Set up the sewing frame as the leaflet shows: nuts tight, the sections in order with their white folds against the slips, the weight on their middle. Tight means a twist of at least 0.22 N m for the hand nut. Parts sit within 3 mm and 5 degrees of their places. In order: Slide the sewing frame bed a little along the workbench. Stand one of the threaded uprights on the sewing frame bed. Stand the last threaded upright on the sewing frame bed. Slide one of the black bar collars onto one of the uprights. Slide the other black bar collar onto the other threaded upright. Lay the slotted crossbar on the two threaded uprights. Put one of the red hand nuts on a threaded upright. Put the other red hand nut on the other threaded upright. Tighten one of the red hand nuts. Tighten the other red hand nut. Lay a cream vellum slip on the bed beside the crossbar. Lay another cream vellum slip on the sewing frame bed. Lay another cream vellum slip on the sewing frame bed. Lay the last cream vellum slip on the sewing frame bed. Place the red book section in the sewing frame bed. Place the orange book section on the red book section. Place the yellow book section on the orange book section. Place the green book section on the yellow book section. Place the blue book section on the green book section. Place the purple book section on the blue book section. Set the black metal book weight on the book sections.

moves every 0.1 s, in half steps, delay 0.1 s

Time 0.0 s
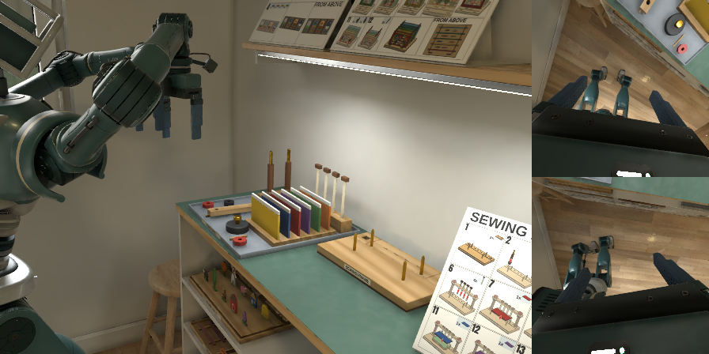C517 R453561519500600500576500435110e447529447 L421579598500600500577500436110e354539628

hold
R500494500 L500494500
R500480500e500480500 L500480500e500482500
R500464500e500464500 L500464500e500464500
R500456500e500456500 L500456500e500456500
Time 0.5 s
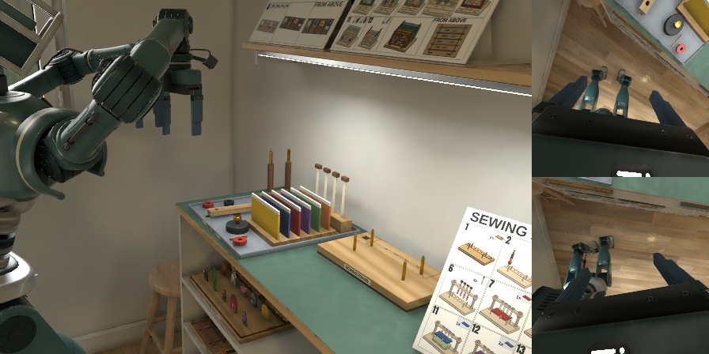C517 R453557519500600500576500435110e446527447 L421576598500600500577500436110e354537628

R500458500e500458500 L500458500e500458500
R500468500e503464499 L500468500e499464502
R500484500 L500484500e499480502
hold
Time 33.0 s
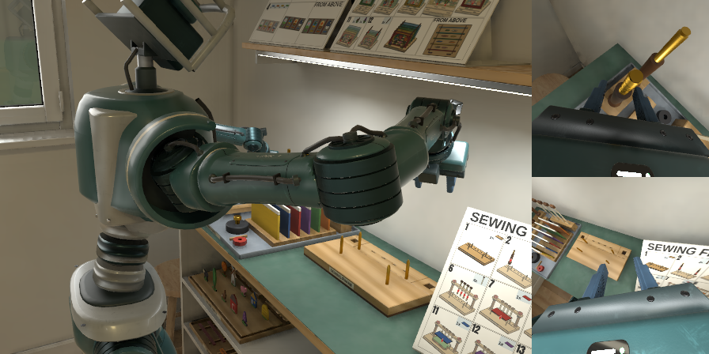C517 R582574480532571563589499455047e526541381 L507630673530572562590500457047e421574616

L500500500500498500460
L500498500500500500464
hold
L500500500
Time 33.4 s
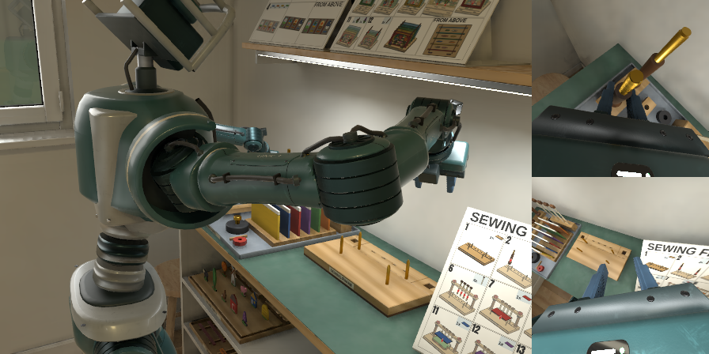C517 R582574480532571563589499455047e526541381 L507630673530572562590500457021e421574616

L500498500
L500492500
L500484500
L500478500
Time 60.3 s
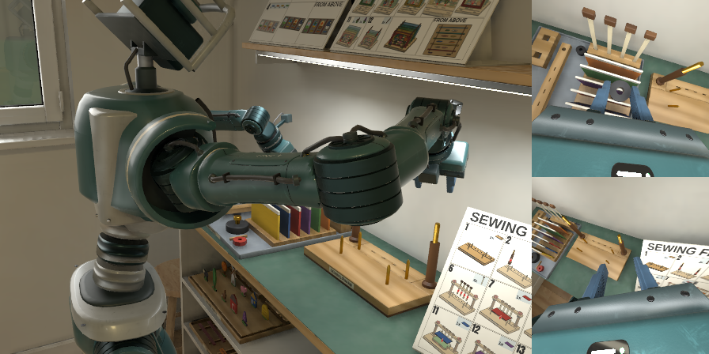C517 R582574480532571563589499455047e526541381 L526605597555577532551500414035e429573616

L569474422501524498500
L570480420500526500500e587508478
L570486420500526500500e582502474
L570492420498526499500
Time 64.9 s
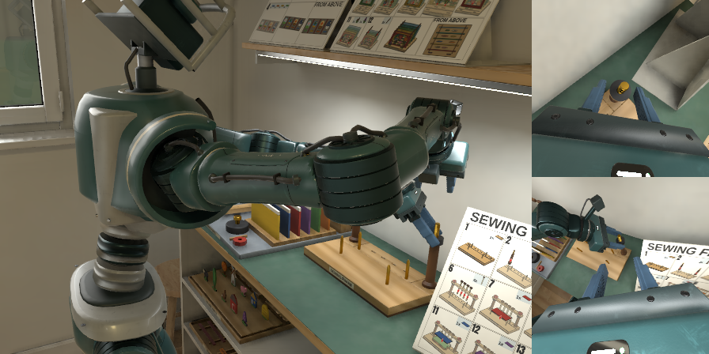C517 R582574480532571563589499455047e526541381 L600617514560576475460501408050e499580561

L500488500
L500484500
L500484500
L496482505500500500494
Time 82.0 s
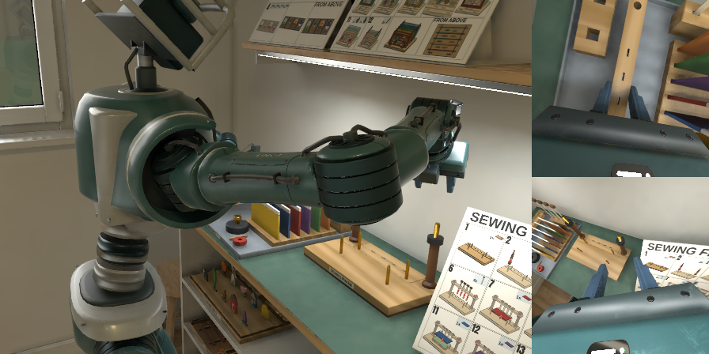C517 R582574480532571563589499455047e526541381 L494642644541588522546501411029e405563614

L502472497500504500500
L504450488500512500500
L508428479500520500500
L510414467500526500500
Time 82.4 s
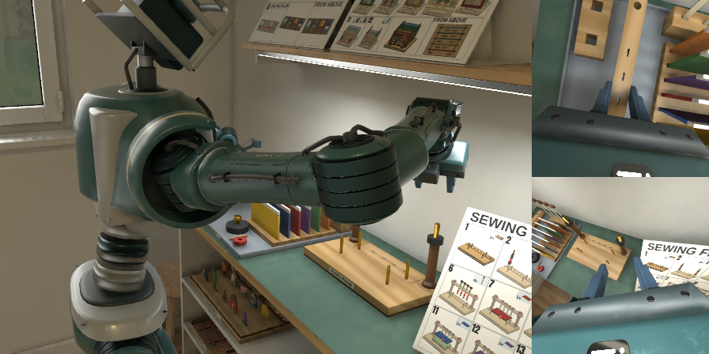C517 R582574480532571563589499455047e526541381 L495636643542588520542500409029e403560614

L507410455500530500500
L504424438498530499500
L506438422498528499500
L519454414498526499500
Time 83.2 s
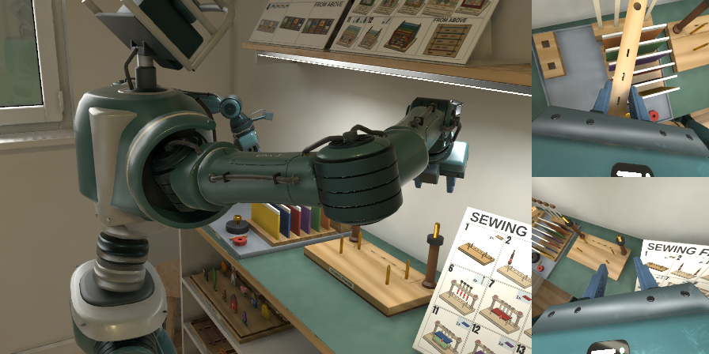C517 R582574480532571563589499455047e526541381 L503609614547588501502500400029e402556613

L552470411498526499500e569536515
L557466415498528499500e582536511
L559464422500528500500e588534509
L568466433500528500500e598530503
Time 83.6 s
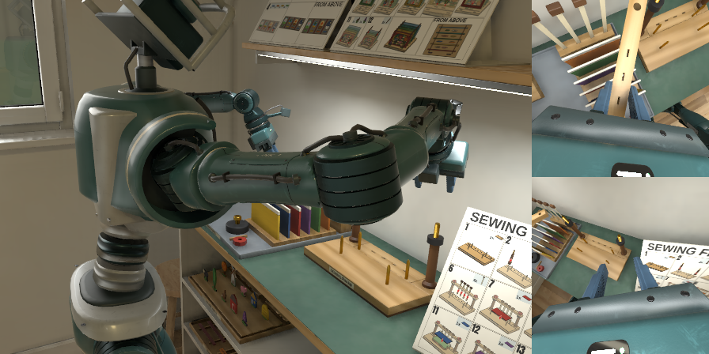C517 R582574480532571563589499455047e526541381 L514602594547588490481499402029e416565617

L577470441498530499500
L582482444498530499500
L583494443498530499500
L583498440500530497500
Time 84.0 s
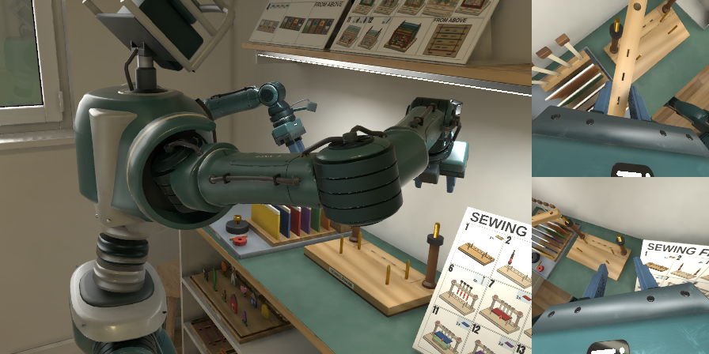C517 R582574480532571563589499455047e526541381 L531596581543588480459499409029e440571616

L584500438500530497500
L584502438500530497500
L583502440501530498500
L582502441501530498500
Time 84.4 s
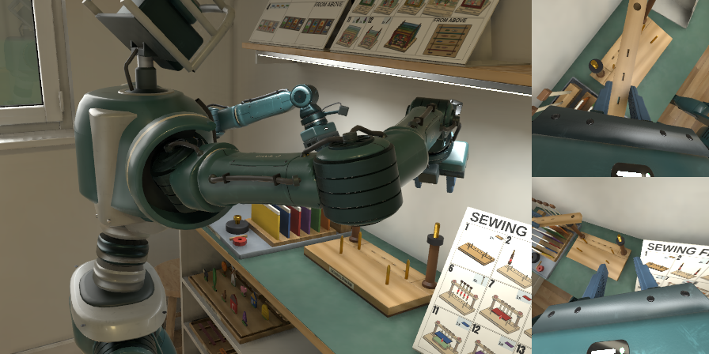C517 R582574480532571563589499455047e526541381 L550596567538587469439499421029e462574608

L583504440498530499500
L581506439498530499500
L580510440500530497500
L574518445500526497500
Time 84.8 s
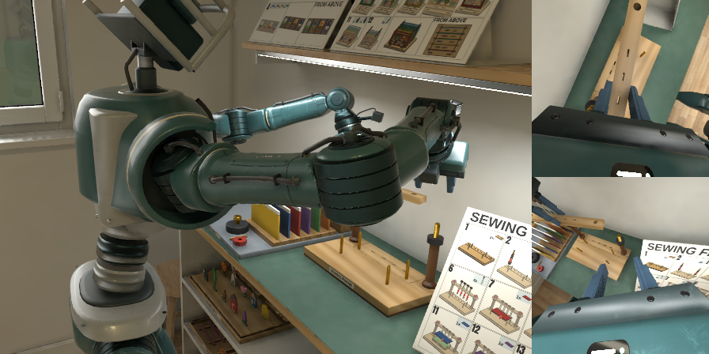C517 R582574480532571563589499455047e526541381 L568597554529587461422498438029e482572594

L563524457500522497500
L539524475500514497500
L518522489501506498500
L506514499
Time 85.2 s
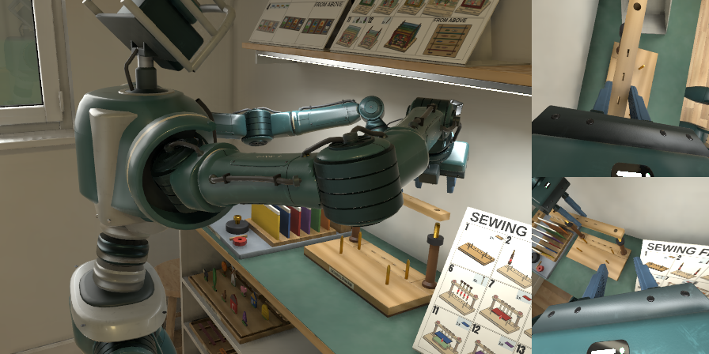C517 R582574480532571563589499455047e526541381 L581602544523587456412499452029e495569578

hold
hold
hold
L500500503
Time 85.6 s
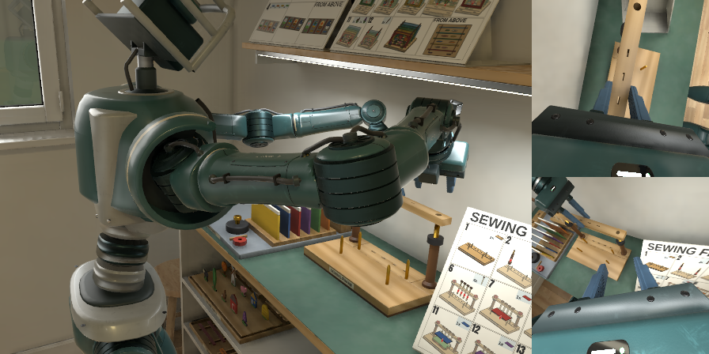C517 R582574480532571563589499455047e526541381 L582603544523587456412499453029e495569577

L502498504498498499500
L500500503
L499506502
L500512500
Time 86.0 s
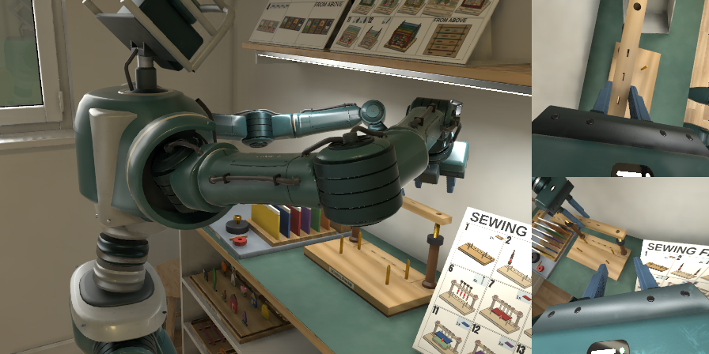C517 R582574480532571563589499455047e526541381 L582604545524587456412500452029e495569577

L501516498
L501522498
L500526500e499506502
L499528502
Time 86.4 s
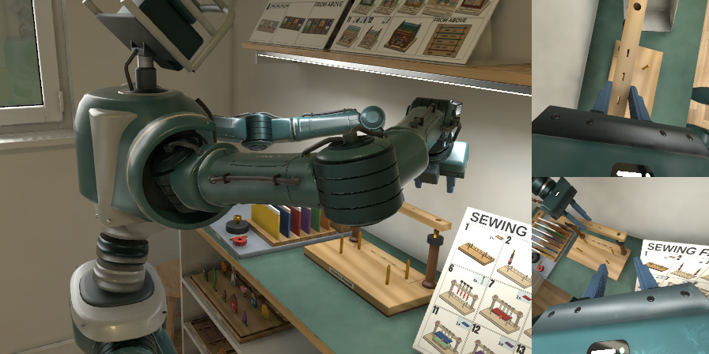C517 R582574480532571563589499455047e526541381 L582608544524587456412500452029e495571577

L499528502
L500524500
L500514500
L500506500
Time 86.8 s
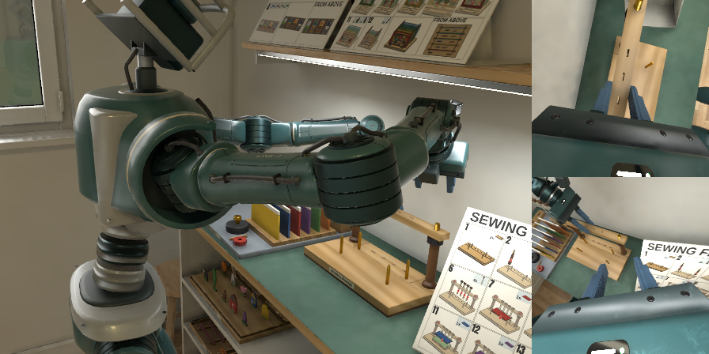C517 R582574480532571563589499455047e526541381 L582613545524587456412500452029e494573577

hold
hold
L500504500499500502517
hold
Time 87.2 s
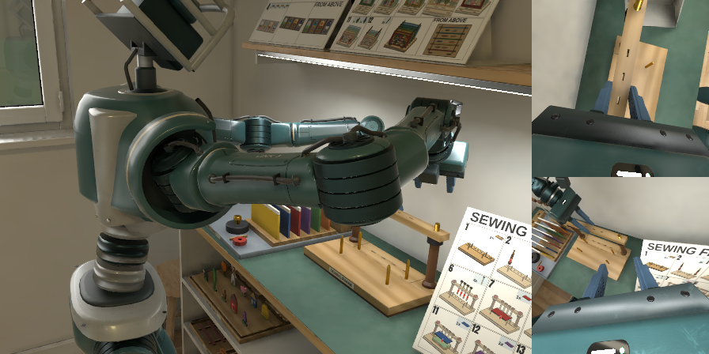C517 R582574480532571563589499455047e526541381 L582613545524587456412500452029e494574577

hold
hold
L500498500
L500492500
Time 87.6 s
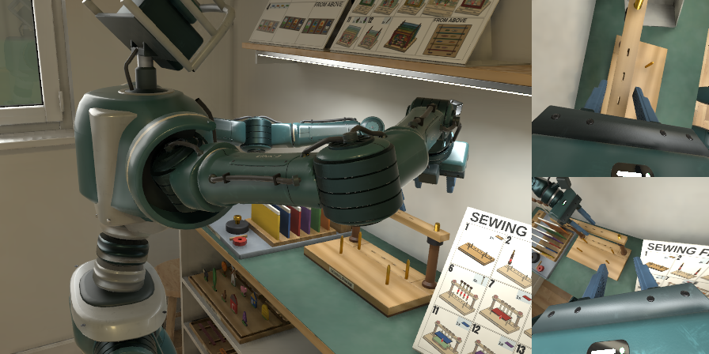C517 R582574480532571563589499455047e526541381 L582614545523587456412499452046e494574577

L500486500
L500484500
L500482500500500500503
L496478502
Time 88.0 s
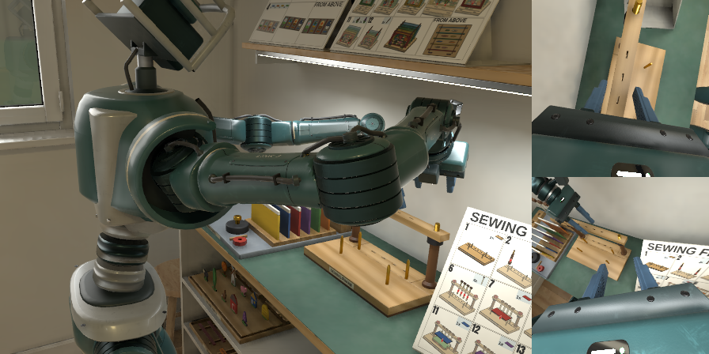C517 R582574480532571563589499455047e526541381 L582611545523587456412499452046e495573577

L486476502501498498497
L460486507500494497500
L430498513497488498500
L411512515497486498500
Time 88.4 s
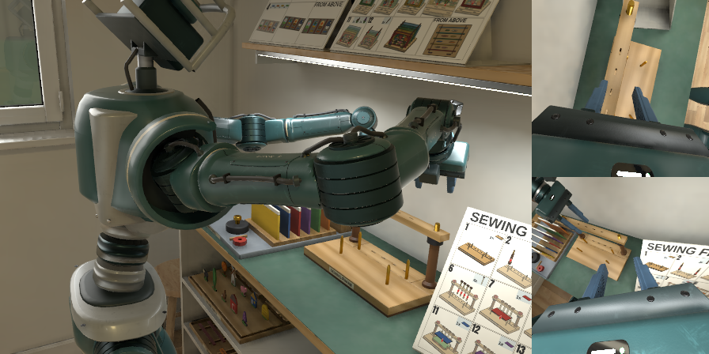C517 R582574480532571563589499455047e526541381 L576608546526586457414500449044e491574583

L398522516497486498500e409536581
L398528516496484499500e406528572
L398530516496484499500
L399530514497486498500
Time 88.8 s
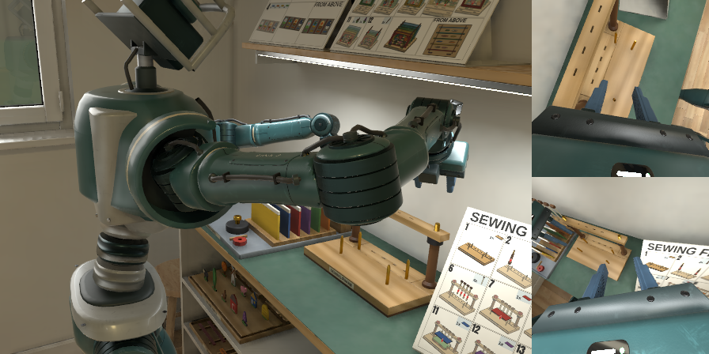C517 R582574480532571563589499455047e526541381 L554612549533585458421501439044e471581600

L402528514497486498500
L402530517497484498500
L403530519497484498500
L403532522496484499500
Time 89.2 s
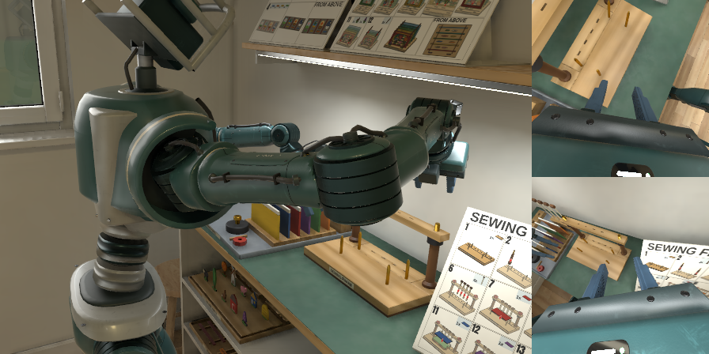C517 R582574480532571563589499455047e526541381 L533618552540583461429502430044e449585610

L405534526497482498500
L409536531497480498500
L411538538497480498500
L415540543497480498500
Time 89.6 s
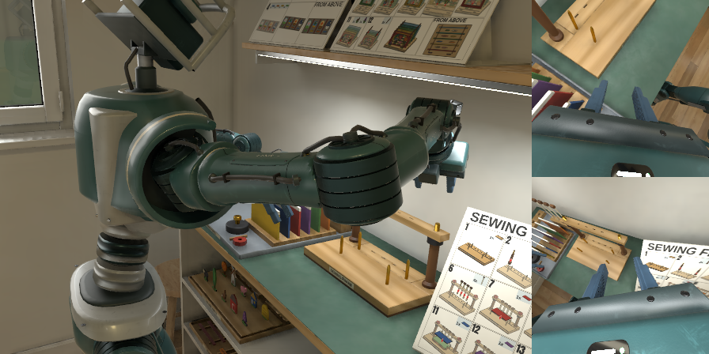C517 R582574480532571563589499455047e526541381 L512626558547581466440501420044e424580614

L418542549497478498500
L423544549495476496500
L421544551496476495500
L427540550498478496500
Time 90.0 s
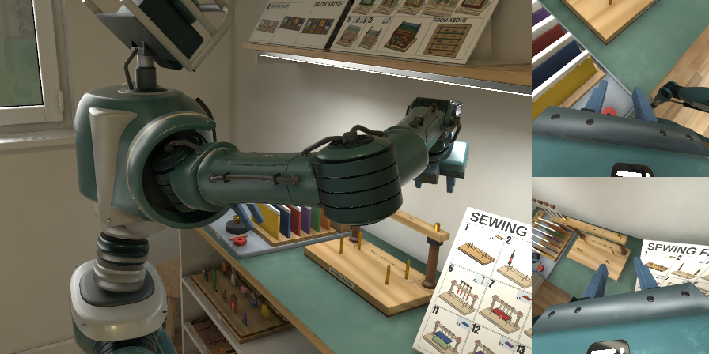C517 R582574480532571563589499455047e526541381 L494635569555579472455501411044e403563614

L435536546497480498500
L453526532497486498500
L470516520498492499500
L487508510
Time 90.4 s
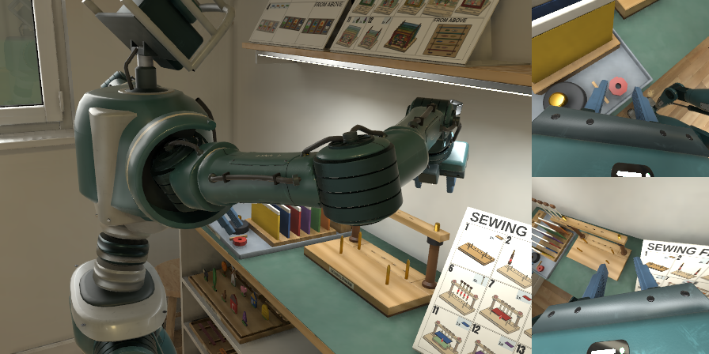C517 R582574480532571563589499455047e526541381 L481642577560577478466500406044e396550611

hold
hold
hold
L507506498
L514514495
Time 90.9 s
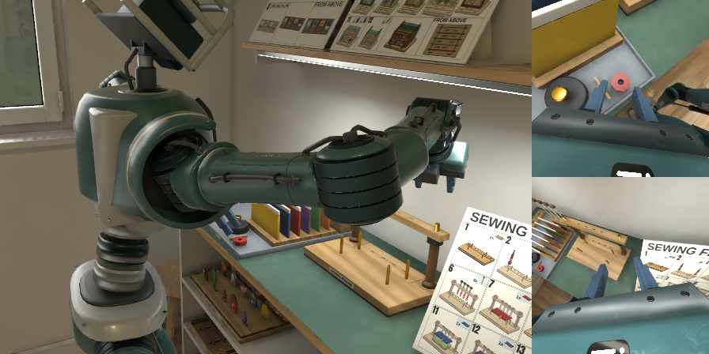C517 R582574480532571563589499455047e526541381 L480642578560577479467500406044e396550611

L520526493500498500500
L526532489
L522528491500498500500
L515518494
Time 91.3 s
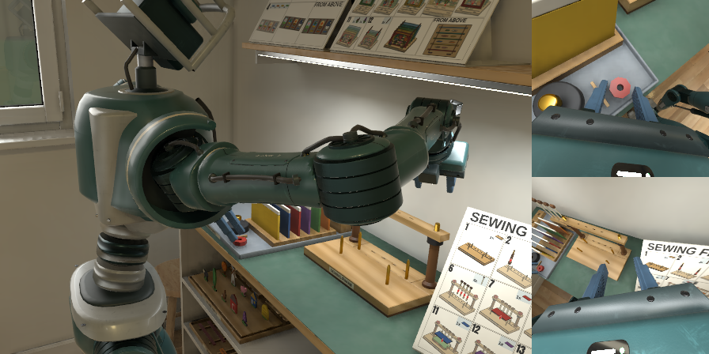C517 R582574480532571563589499455047e526541381 L484647576560577479468500405044e399557612

L507508498
L503502500
hold
L500500500500500500460
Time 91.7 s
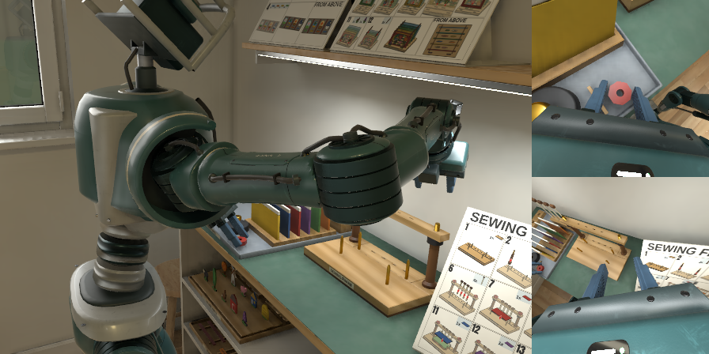C517 R582574480532571563589499455047e526541381 L487650575561577479468500405044e401561613

L500500500500500500460
L500500500500500500461
hold
L500498500
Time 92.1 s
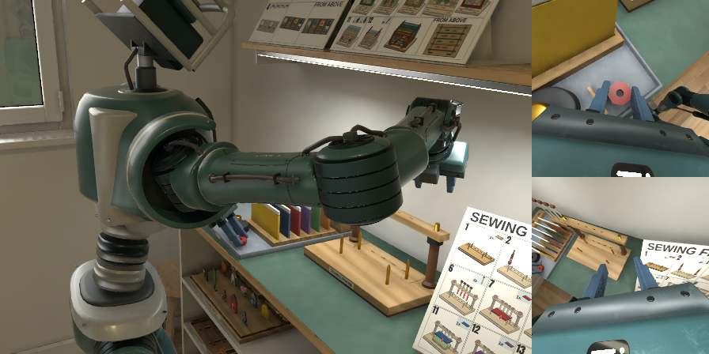C517 R582574480532571563589499455047e526541381 L487650575561577480468500405036e401561613

L500488500
L500476500
L500472500
L500472500
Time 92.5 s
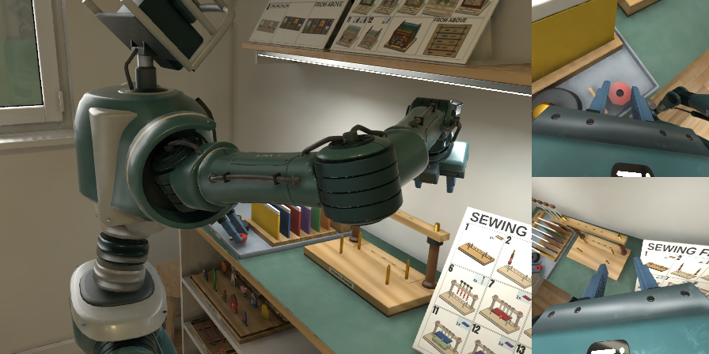C517 R582574480532571563589499455047e526541381 L487647575561577480468500405036e400559613

L500482500
hold
hold
hold
L505492496
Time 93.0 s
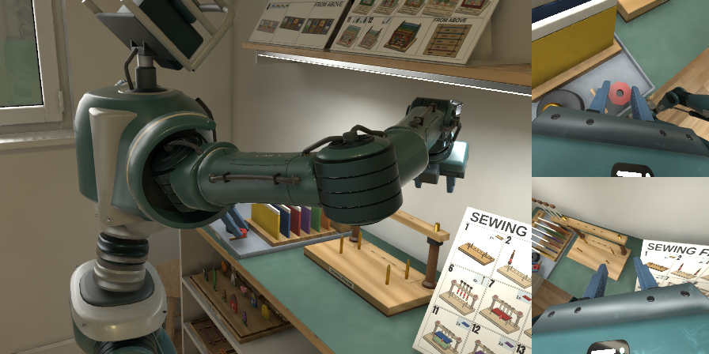C517 R582574480532571563589499455047e526541381 L487644575561577480468500405036e399556612

L516480489
L537468478
L558460469
L572456461500502500500
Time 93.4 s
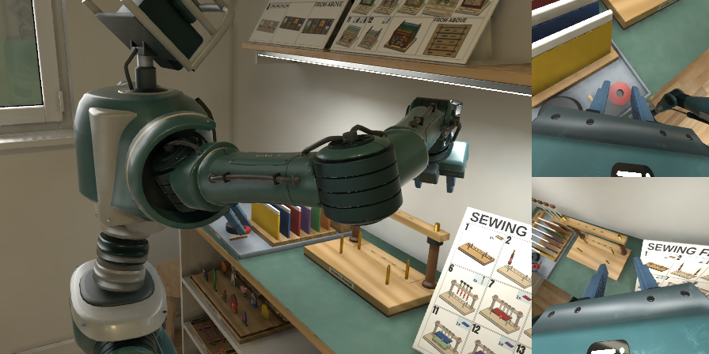C517 R582574480532571563589499455047e526541381 L491640573561577480469500405036e400558613

L579454459e562558511
L581454456501502498500e574556511
L582454454501502498500
L581456453
